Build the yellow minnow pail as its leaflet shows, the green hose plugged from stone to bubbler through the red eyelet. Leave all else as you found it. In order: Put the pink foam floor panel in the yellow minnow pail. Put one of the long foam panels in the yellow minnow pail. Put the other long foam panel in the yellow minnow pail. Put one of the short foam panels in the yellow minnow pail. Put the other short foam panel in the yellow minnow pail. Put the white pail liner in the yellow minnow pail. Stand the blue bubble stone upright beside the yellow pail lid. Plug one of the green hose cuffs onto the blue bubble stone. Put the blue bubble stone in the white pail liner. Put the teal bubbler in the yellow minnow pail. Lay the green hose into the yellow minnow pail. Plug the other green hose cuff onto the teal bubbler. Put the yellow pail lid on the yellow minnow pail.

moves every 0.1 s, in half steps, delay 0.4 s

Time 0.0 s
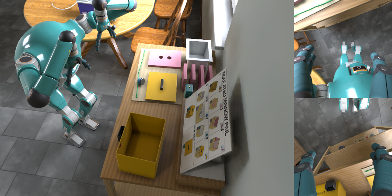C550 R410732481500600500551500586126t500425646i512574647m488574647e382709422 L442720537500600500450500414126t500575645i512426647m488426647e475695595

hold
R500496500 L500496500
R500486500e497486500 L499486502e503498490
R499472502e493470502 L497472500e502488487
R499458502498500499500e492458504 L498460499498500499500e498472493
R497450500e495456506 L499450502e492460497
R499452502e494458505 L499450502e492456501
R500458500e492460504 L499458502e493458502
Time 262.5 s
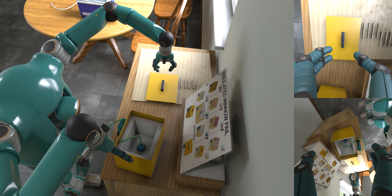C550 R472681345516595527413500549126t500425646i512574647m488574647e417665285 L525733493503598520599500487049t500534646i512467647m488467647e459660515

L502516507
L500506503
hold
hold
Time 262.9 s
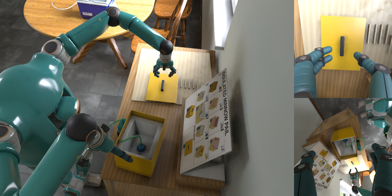C550 R472681345516595527413500549126t500425646i512574647m488574647e417665285 L526748498503598520599500487050t500534646i512467647m488467647e460667516

L497518500
L496540502e506510495
L494560501
L494564501
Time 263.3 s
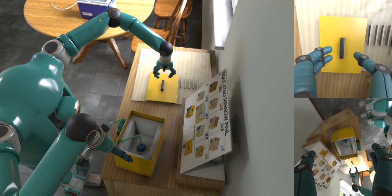C550 R472681345516595527413500549126t500425646i512574647m488574647e417665285 L526751499503598520599500486050t500534646i512467647m488467647e460668516

L496558502
L499544502
L500534500
L500528500
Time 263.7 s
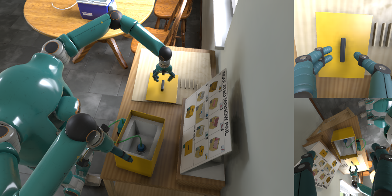C550 R472681345516595527413500549126t500425646i512574647m488574647e417665285 L525760499503598520599500486050t500534646i512467647m488467647e462671515

L500518500
L500506500
hold
hold
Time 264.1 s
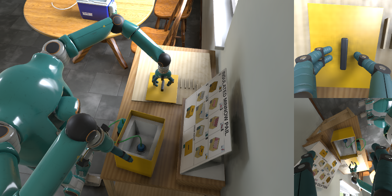C550 R472681345516595527413500549126t500425646i512574647m488574647e417665285 L525769500503598520599500486050t500534646i512467647m488467647e463676514

Lt500495500i500505500m500505500
hold
Lt500495500i500505500
Lt500495500i500505500m500505500
Lt500495500i500505500m500505500
Lt500495500i500505500m500505500
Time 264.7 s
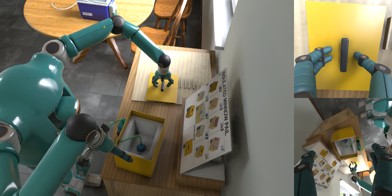C550 R472681345516595527413500549126t500425646i512574647m488574647e417665285 L525771500503598520599500486049t500533646i512468647m488467646e464677514

Lt500495500i500505500m500505500
Lt500495500i500505500m500505500
Lt500495500i500505500m500505500
Lt500495500i500505500m500505500
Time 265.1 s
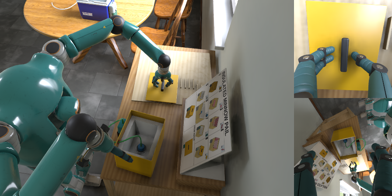C550 R472681345515595527413500549126t500425646i512574647m488574647e417665285 L525771500503598520599500486037t500527646i512474647m488471647e464677514

Lt500495500i500505500m500505500
Lt500495500i500505500m500505500
Lt500500499i500505500m500504500
Lt500501500i500505500m500504500
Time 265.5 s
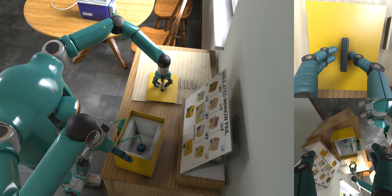C550 R472681345516595527413500549126t500425646i512574647m488574647e417665285 L525771500503598520599500486027t500521646i512479647m488475646e464677514

Li500505500m500504501
Li500505500m500504500
Li500506500m500505500
Li500500499m500505500
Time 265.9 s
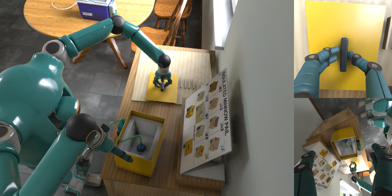C550 R472681345516595527413500549126t500425646i512574647m488574647e417665285 L525771500503598520599500486018t500518646i512485647m488480646e464677514

Lm500505500
Li500499499m500505500
Lm500505500
Lm500505500
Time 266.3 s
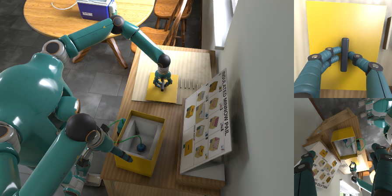C550 R472681345516595527413500549126t500425646i512574647m488574647e417665285 L525771500503598520599500486016t500520646i512489647m488484647e464677514

Lt500495498i500502499m500502499
Lt500487495i500508497m500507497
Lt500480491i500514494m500513494
Lt500478490i500515493m500515493
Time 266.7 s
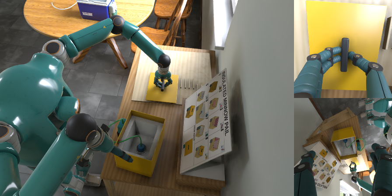C550 R472681345516595527413500549126t500425646i512574647m488574647e417665285 L525771500503598520599500486014t500520646i512488647m488489647e464677514

Lm500516493
L500492500t500484494i500511496m500512495
L500472500t500486494i500510496m500510495
L502446501
L500418500
L498402493t500484493i500512495m500513495
L496398485500502500500t500482492i500514494m500514494
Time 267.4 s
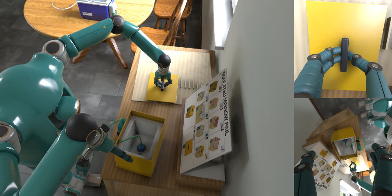C550 R472681345515595527413500549126t500425646i512574647m488574647e417665285 L525770500503598520599500486011t500517645i512489646m488489646e464677514

L495404474500504500500t500480491i500515493m500516493e487452498
L492410461502506501500
L489418449502508501500
L486424436499508502500
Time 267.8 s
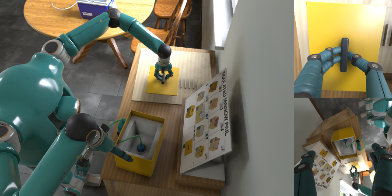C550 R472680345516595527413500549126t500425646i512574647m488574647e417665285 L525752499504598520599499486011t500517645i512489646m488489646e460669517

L484430425499510502500
L481436415500512500500
L479444409500512500500
L476450406500510500500
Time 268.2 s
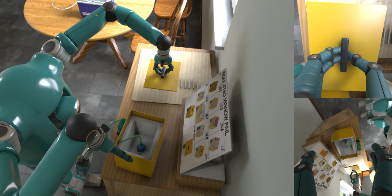C550 R472681345515595527413500549126t500425646i512574647m488574647e417665285 L523733490504598520598499481010t500517645i512489646m488490646e458660515

L474460405502508501500e515472451
L472472401e517474445
L469484399500502500500e518480443
L466490396e518486440
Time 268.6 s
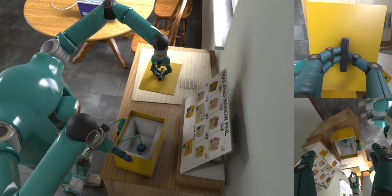C550 R472681345515595527413500549126t500425646i512574647m488574647e417665285 L519720471506598520596499473010t500517645i512489646m488490646e459654510

L466494396e517488435
L466498396e517490428
L467502395499500502500e515494424
L465500393
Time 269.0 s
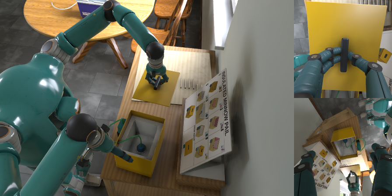C550 R472681345515595527413500549126t500425646i512574647m488574647e417665285 L513714450507598520595499470010t500517645i512489646m488490646e463649498

L464498392
L464500392
L467500397
L470504407
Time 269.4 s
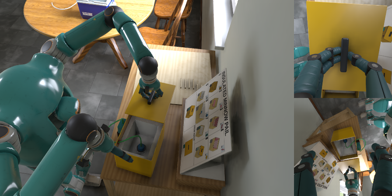C550 R472681345515595527413500549126t500425646i512574647m488574647e417665285 L506714427506598520595500470010t500517645i512489646m488490646e467647483

L477510425
L483516450
L491524473
L495530486
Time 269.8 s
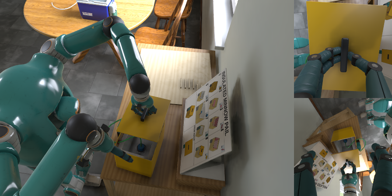C550 R472681345515595527413500549126t500425646i512574647m488574647e417665285 L498714404506598520595500470010t500517645i512489646m488490646e468647464

L499528492
L500516497
hold
hold
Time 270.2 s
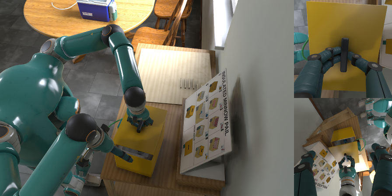C550 R472681345516595527413500549126t500425646i512574647m488574647e417665285 L495718394506598520595500470010t500517645i512490646m488490646e468650453

hold
R500500500 L496512502502498501500
L495526504503496502500
L495528504
L498520503502498501500
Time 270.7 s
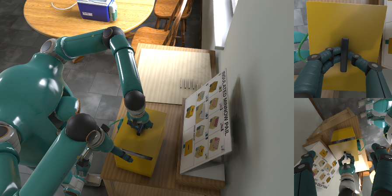C550 R472680345516595527413500549126t500425646i512574647m488574647e417665285 L495721394506598520595500470010t500517645i512490646m488490646e468651452

L499510502
hold
hold
hold
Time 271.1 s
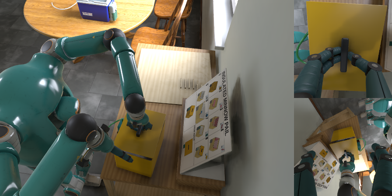C550 R472681345515595527413500549126t500425646i512574647m488574647e417665285 L494726394505598521596501472010t500517645i512490646m488490646e469653452

L498502499
L498504499500498500500
L497506500498496499500
L497506500498496499500t500481492i500516493
L499506502
L499506502
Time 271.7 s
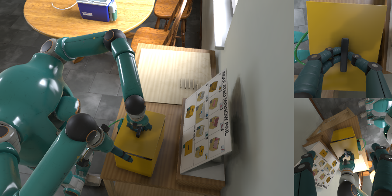C550 R472680345516595527413500549126t500425646i512574647m488574647e417665285 L494727395504598521596502472010t500517645i512490646m488490646e469654452

L497508500
L500510500500498500500
L500512500
L500500500500500500500
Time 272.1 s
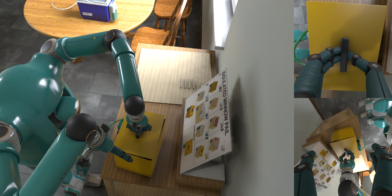C550 R472680345516595527413500549126t500425646i512574647m488574647e417665285 L494729395505598521597501474010t500517645i512490646m488490646e470655452

hold
L500500500
hold
hold
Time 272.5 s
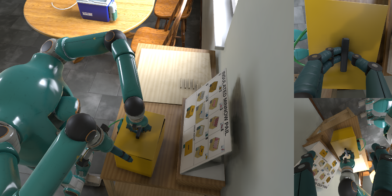C550 R472680345516595527413500549126t500425646i512574647m488574647e417665285 L493730395505598521597501475010t500517645i512490645m488490646e470655452

hold
L500496500
L500492500
L500490500497500500500
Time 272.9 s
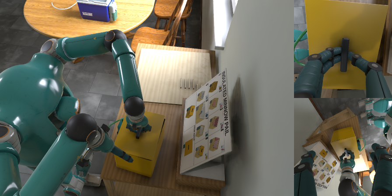C550 R472681345515595527413500549126t500425646i512574647m488574647e417665285 L493730395505598521597501475010t500517645i512490645m488490646e470655452

L501494498497502500500
hold
L501500498498502499500
L500498500497502500500
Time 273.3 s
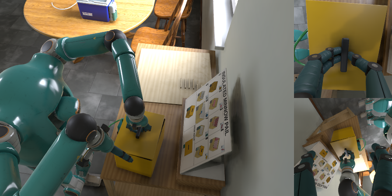C550 R472681345515595527413500549126t500425646i512574647m488574647e417665285 L493729395505598521597501475010t500517645i512490646m488490646e470655452

L502498501497502500500
hold
L500500500498502499500
L501498498
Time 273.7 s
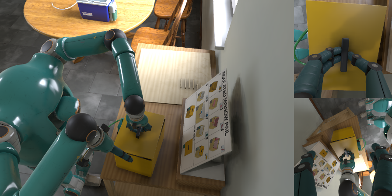C550 R472680345516595527413500549126t500425646i512574647m488574647e417665285 L493728394505598520596500474010t500517645i512490646m488490646e470654453

L501498498497502500500
L500498500497504500500
L500500500
hold
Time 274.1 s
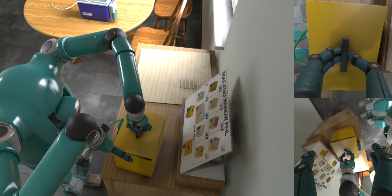C550 R472680345516595527413500549126t500425646i512574647m488574647e417665285 L494728395505598518596500472010t500517645i512490646m488490646e470654454

hold
hold
hold
hold
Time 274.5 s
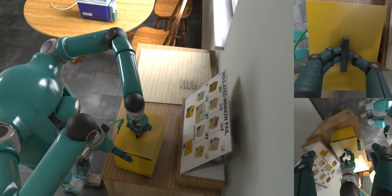C550 R472680345516595527413500549126t500425646i512574647m488574647e417665285 L494728394506599516596499470010t500517645i512490646m488490646e470654455

L500500500503500500500
hold
L498500499503502500500
hold
L498502499503500500500
L500504500
L500506500501500498500
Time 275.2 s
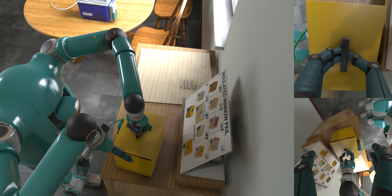C550 R472680345516595527413500549126t500425646i512574647m488574647e417665285 L494728394506598518596500470010t500517645i512490646m488490646e470654454

L500508500
L500508500
L500508500
L499510502
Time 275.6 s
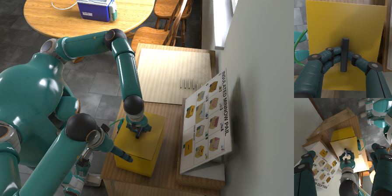C550 R472680345516595527413500549126t500425646i512574647m488574647e417665285 L494729394506598519595500470010t500517645i512490646m488490646e470655453

L497510500
L497508500
L500500500
hold
